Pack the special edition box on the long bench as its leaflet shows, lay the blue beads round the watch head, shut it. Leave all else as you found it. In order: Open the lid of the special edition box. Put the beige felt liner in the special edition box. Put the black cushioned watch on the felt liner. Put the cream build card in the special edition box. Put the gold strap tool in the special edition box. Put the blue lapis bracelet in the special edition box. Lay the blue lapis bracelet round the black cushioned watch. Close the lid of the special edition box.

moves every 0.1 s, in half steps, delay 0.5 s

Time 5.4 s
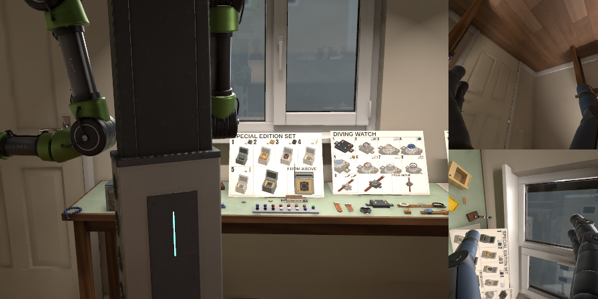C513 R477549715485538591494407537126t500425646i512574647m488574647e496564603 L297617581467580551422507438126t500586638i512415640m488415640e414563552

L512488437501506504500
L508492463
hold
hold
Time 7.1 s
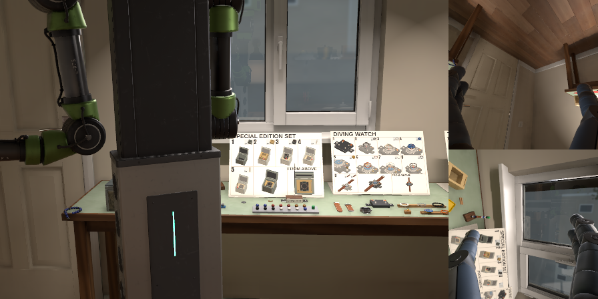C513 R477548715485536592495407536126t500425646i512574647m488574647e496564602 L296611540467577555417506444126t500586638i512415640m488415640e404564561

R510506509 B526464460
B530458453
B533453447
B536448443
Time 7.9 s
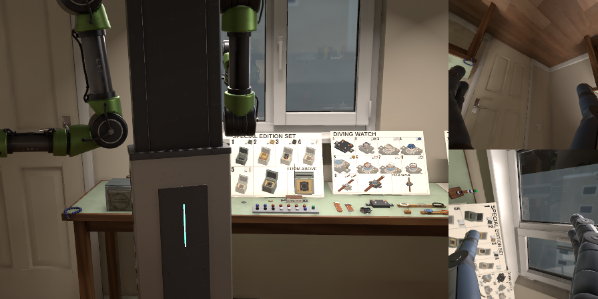C513 R511548727498536593499407536126t500425646i512574647m488574647e514564613 L308611579475577559411506456126t500586638i512415640m488415640e418564585

B537446441
B535450445
B532455450
B528460455
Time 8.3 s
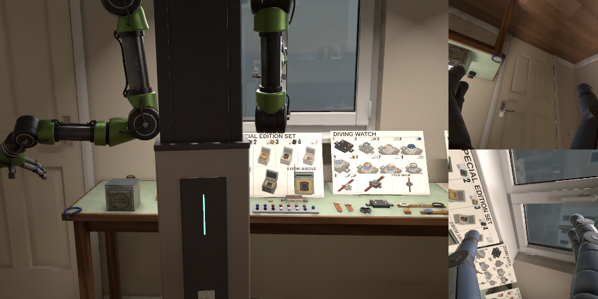C513 R558548736515536592506407536126t500425646i512574647m488574647e541564624 L331611627486577563404506472126t500586638i512415640m488415640e441564613

B523467462
B518474471
B513482480
B508490489
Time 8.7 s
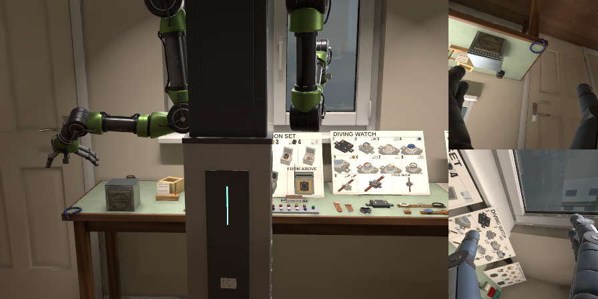C513 R601548737529536589512407534126t500425646i512574647m488574647e569564629 L360611666496577564401505488126t500586638i512415640m488415640e468564636

hold
hold
hold
hold
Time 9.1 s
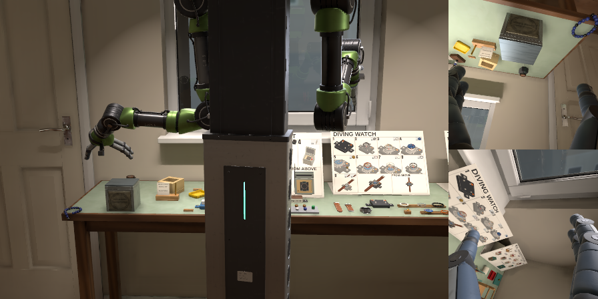C513 R638549732541536584516407532126t500425646i512574647m488574647e587565630 L389610694505577564400505501126t500586638i512415640m488415640e488564649

hold
hold
R503504497 L504500499
R499514496e500514500 L499514498e500514500
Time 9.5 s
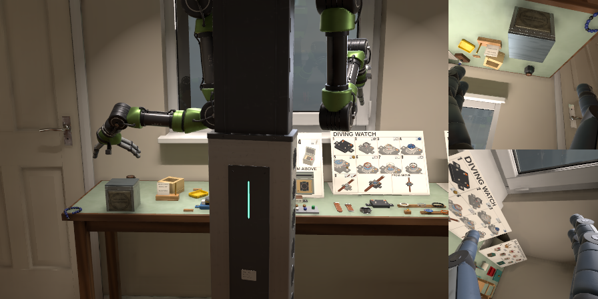C513 R642548731542536583517407532126t500425646i512574647m488574647e590564630 L393611698506577564400505503126t500586638i512415640m488415640e492564651

R497530497e500532500 L497532497e500532500
R497548497e499548498 L497550497e500548500
R499562498e498554494 L499562496e500554500
R501564497e497556492 L501564497e500554500
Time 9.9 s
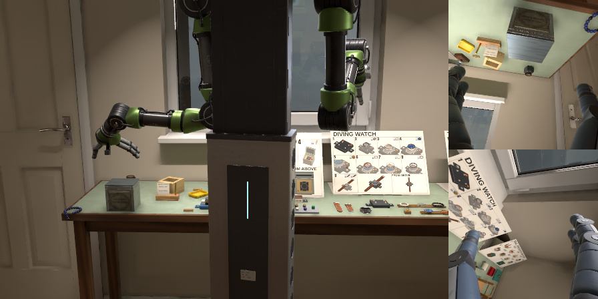C513 R642548731542536583517407532126t500425646i512574647m488574647e590564630 L392611698507577564400506503126t500586638i512415640m488415640e492564651

R501560497e499554496 L501558497e500554500
R501552497e500554500 L499552498e500554500
R501550497e501554502 L499552498e500554500
R499546498e502554506 L499548498e500554500
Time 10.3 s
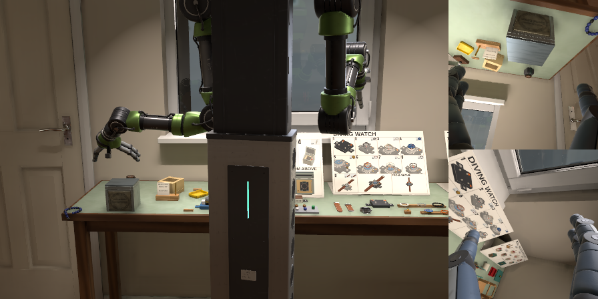C513 R642551731542536583517407532126t500425646i512574647m488574647e590568630 L392614698506577564400506503126t500586638i512415640m488415640e492568651

R499534498e505548509 L499534498e502548499
hold
hold
hold
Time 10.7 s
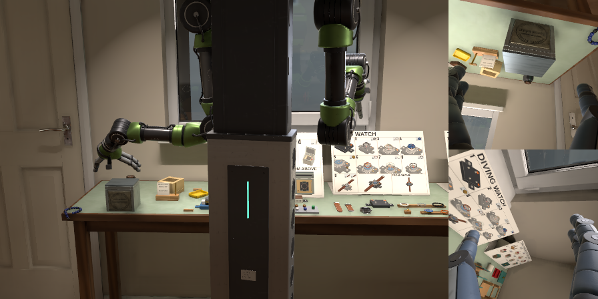C513 R642563731542536583517407532126t500425646i512574647m488574647e590578629 L392626698506577564400505503126t500586638i512415640m488415640e492577651

L501502497
hold
hold
L497514510500498500500t500498502i500503502m500503502
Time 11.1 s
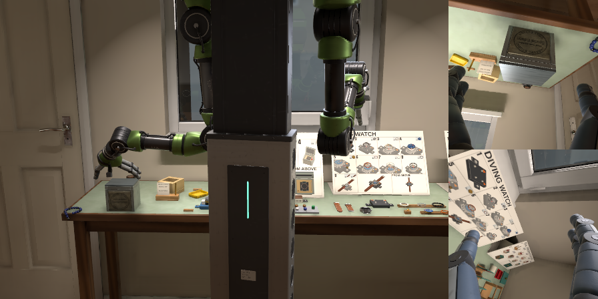C513 R642569731542536583517407532126t500425646i512574647m488574647e590586630 L392632698506577564400505503126t500586638i512415640m488415640e492585651

L493528524t500492505i500504503m500504503
L491544535500496500500t500494504i500504503m500504503
L491552541t500495503i500505503m500505503
L496552542500496500500t500496502i500505503m500505503
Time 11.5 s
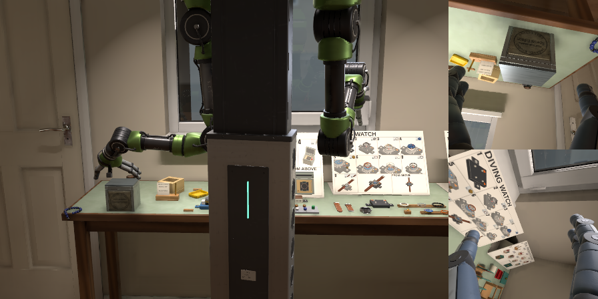C513 R642569731542536583517407532126t500425646i512574647m488574647e590586630 L392632698506577564400506503126t500586638i512415640m488415640e492586651

L499548539t500499501i500502501m500502501
L501538532t500495502i500504502m500504502
L501528521t500499500i500501500m500501500
L500516513t500496502i500504502m500504502
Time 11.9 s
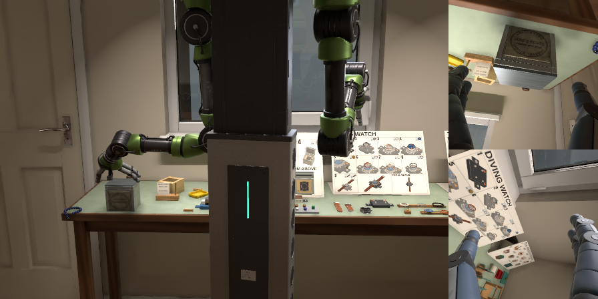C513 R642570731542536583517407532126t500425646i512574647m488574647e590586630 L391636701506577564400506502126t500581642i512418642m488418642e491586650

Lt500501500i500501501m500501501
L500500500
Lt500495500i500502501m500502501
Lt500489501i500511501m500511501
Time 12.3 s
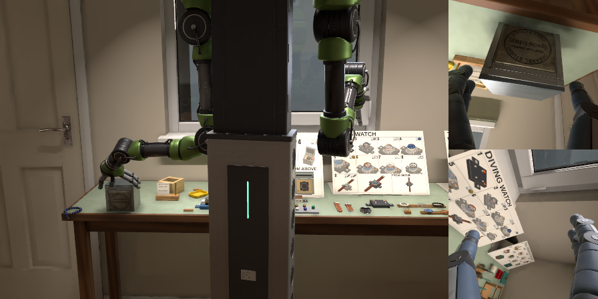C513 R642570731542536583517407532126t500425646i512574647m488574647e590586630 L391645709505577564400506501126t500576644i512423645m488423645e488586650

Lt500488501i500512501m500512501
Lt500499500i500505500m500505500
Lt500499502i500498501m500500502
Lt500496502i500499501m500502502
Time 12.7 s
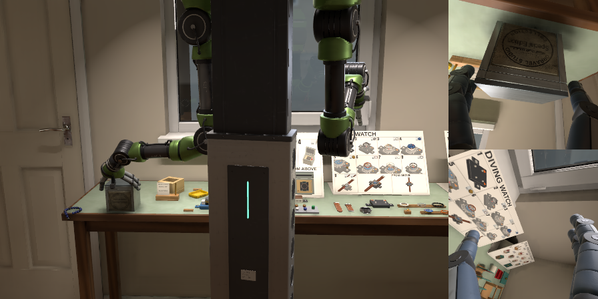C513 R642570731542536583517407532126t500425646i512574647m488574647e590586630 L391647710505577564400506501126t500576645i512424646m488424646e487586650

Li500500502m500502502
Lt500494501i500504501m500505501
Li500505501m500506501
hold
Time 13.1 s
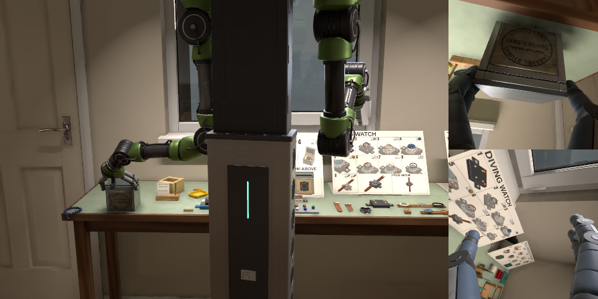C513 R642570731542536583517407532126t500425646i512574647m488574647e590586630 L391647710505577564400506501120t500569645i512433646m488431646e487586650

R501498497
Li500503501
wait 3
L499498496
hold
hold
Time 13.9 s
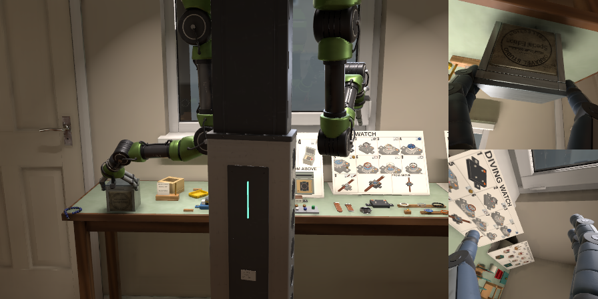C513 R642569731542536583517407532126t500425646i512574647m488574647e590586630 L391646710505577564400506501118t500567646i512432647m488431647e487586650

hold
L498478501496500499500
L498458505489500500500
L498442513483500500500
L501436521481500500500
L500434530479500501500
L501438538479500501500
L501444546479500501500
L502452552479500501500i500505501
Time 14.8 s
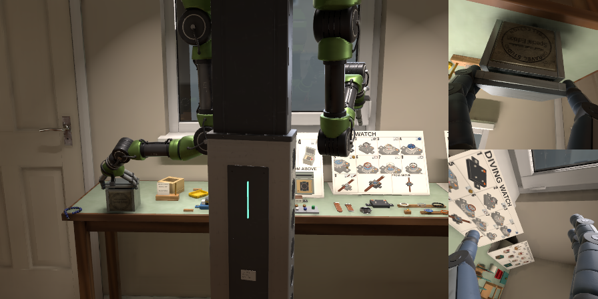C513 R642569731542536583517407532126t500425646i512574647m488574647e590586630 L391644710505578562400506501118t500567646i512432647m488431647e487586650

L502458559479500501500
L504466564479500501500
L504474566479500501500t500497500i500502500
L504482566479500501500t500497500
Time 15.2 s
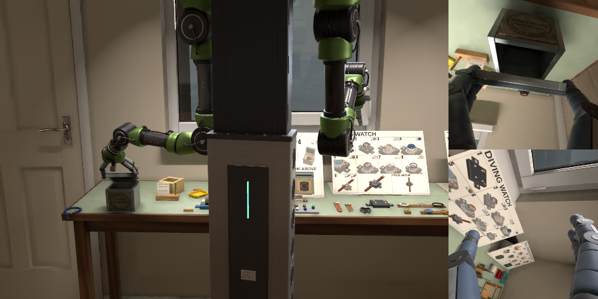C513 R642569731542536583517407532126t500425646i512574647m488574647e590586630 L391635713504584554400505500116t500566646i512432648m488432647e485586650

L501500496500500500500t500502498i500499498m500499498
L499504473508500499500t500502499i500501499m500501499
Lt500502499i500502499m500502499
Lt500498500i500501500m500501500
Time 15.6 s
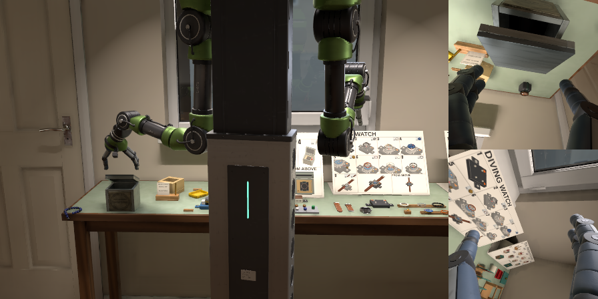C513 R642569731542536583517407532126t500425646i512574647m488574647e590586630 L391627724503591541400504499110t500563647i512436648m488436648e478586653

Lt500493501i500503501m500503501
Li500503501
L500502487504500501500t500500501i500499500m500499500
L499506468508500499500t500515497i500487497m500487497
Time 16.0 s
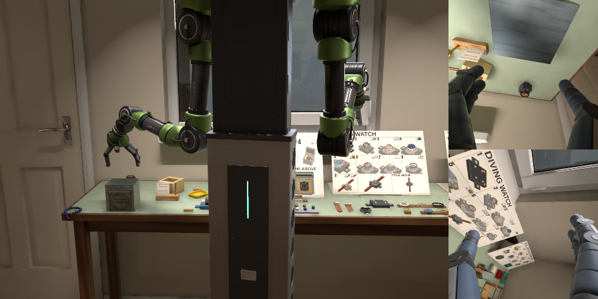C513 R642570732542536583517407532126t500425646i512574647m488574647e590586630 L391626728503593537400504499109t500563646i512436647m488436647e476586655

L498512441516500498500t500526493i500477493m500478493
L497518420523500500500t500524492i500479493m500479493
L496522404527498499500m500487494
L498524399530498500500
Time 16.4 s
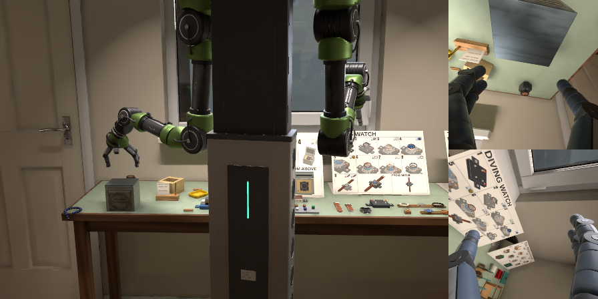C513 R642569731542536583517407532126t500425646i512574647m488574647e590586630 L391626726503592539400504499103t500559646i512439647m488438647e476586655

L498522405527498499500
L499520418525498500500i500499499
L499514437519498500500
L499508454513500500500
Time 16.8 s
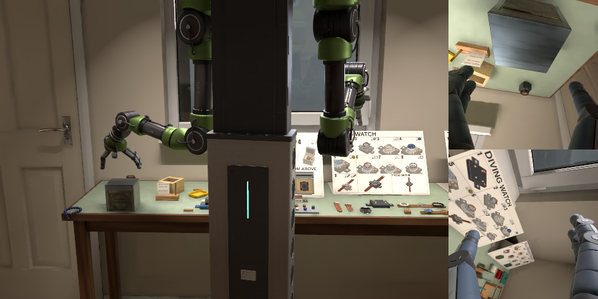C513 R642569731542536583517407532126t500425646i512574647m488574647e590586630 L391628719504589546400505500126t500580641i512420642m488420643e481586651

L501504472506500500500
hold
hold
L499500498
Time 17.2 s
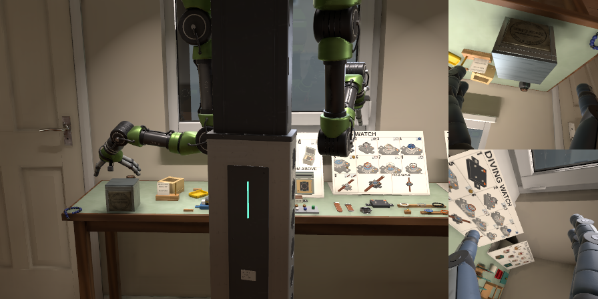C513 R642569731542536583517407532126t500425646i512574647m488574647e590586630 L391631704504580559400506500126t500586639i512415640m488415639e489586650

L499500498
hold
L501504502t500496503i500504503m500503503
L502514512
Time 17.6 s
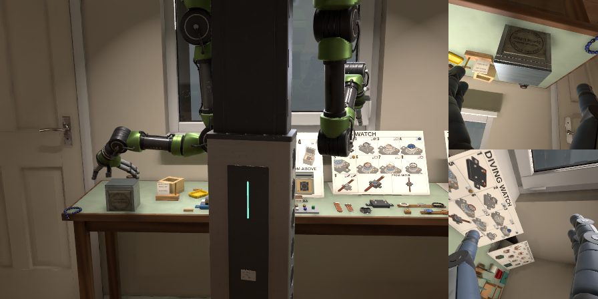C513 R642569731542536583517407532126t500425646i512574647m488574647e590586630 L390632698504577564400506500126t500586639i512415640m488415639e491586651

L502528523t500495503i500504503m500505503
L501540534t500494503i500505503m500507504
L501548540502500499500t500495503i500505503m500507504
L502550542t500499501i500502501m500502501
L503546537i500501501m500501501
L501536527t500498501i500502501m500502501
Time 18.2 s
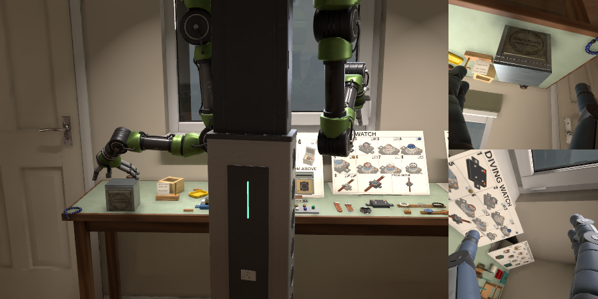C513 R642569731542536583517407532126t500425646i512574647m488574647e590586630 L391633699504577564400506500126t500584641i512417641m488416641e491586650

L500524517t500498501i500501501m500501501
L501512508i500502501m500501501
hold
Lm500501500
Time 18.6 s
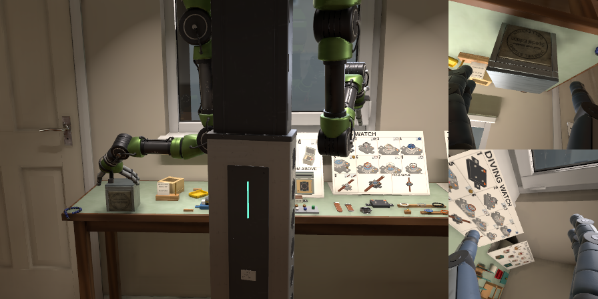C513 R642569731542536583517407532126t500425646i512574647m488574647e590586630 L391641705505576564400506500126t500578644i512422644m488423645e489586650

Lt500494501i500507501m500509501
Lt500488501i500513501m500514501
Lt500488501i500512501
Lt500498501i500500501m500499500
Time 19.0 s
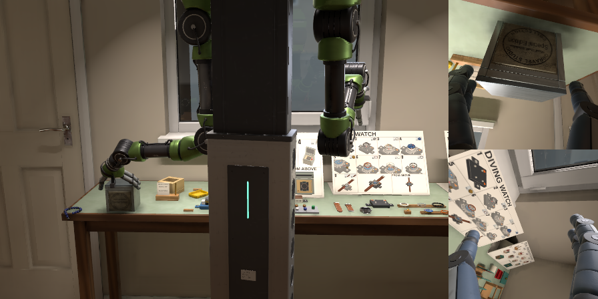C513 R642569731542536583517407532126t500425646i512574647m488574647e590586630 L391646709505576564400506500126t500577644i512423645m488423646e488586650

Lt500497502i500499501m500502502
Lt500498502
Lt500494502i500505501m500507502
Lt500495501
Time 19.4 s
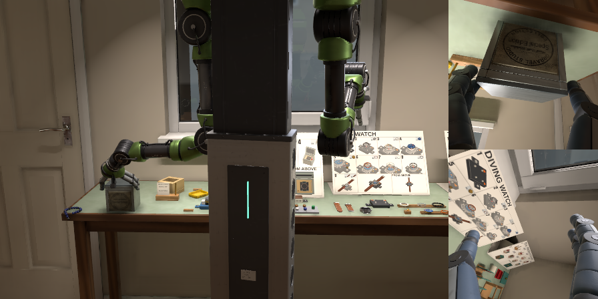C513 R642569731542536583517407532126t500425646i512574647m488574647e590586630 L391646709505576564400506500126t500574645i512428646m488429647e488586650

hold
Lt500495501
hold
hold
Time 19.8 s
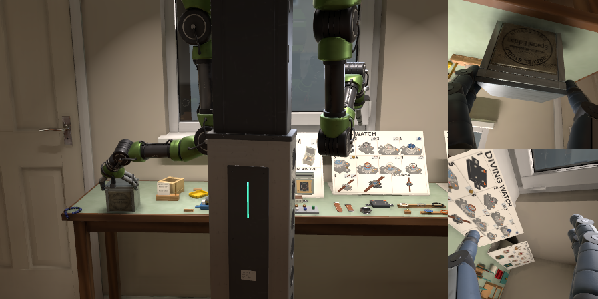C513 R642569731542536583517407532126t500425646i512574647m488574647e590586630 L391646709505576564400506500118t500569646i512434648m488432647e488586650

L499484503494500502500
L500468506488500502500
L500454513486500503500
L502448516484498502500
L501448521484498502500
L502450525484500502500
L502452531485500501500
L504456535485500499500
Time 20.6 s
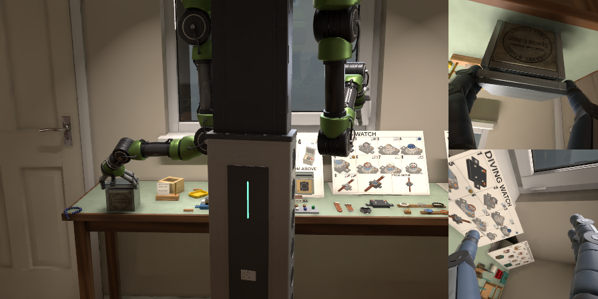C513 R642569731542536583517407532126t500425646i512574647m488574647e590586630 L391644710504578562400506500117t500568646i512434647m488432647e488586650

L503460539485500499500
L503464544483500500500i500505501m500503500
L503470545484500502500m500501500
L504472547484500502500
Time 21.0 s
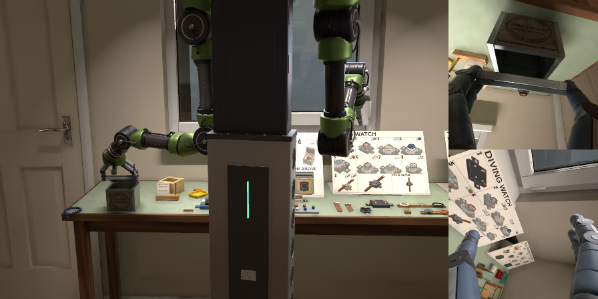C513 R642569731542536583517407532126t500425646i512574647m488574647e590586630 L391636713503584555400504499116t500567646i512434647m488433647e487586649

L505478549485500501500
L505482551485500501500
L505488551483500500500
L505492551483500500500
